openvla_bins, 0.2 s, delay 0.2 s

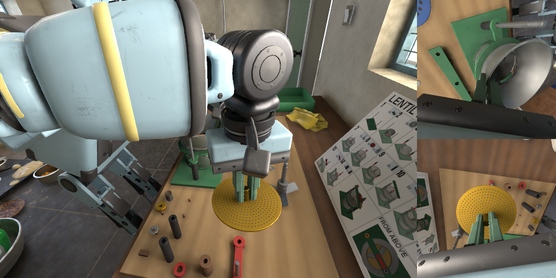R 64 92 320, 9 85 52, -98 15 -9, 11. L 31 -21 603, -22 66 72, -72 -60 33, 5. Base. Camera 1265, -9 -85 -52

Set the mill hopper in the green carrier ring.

128 128 128 128 128 128 1 129 131 130 128 127 129 0 128 128 128
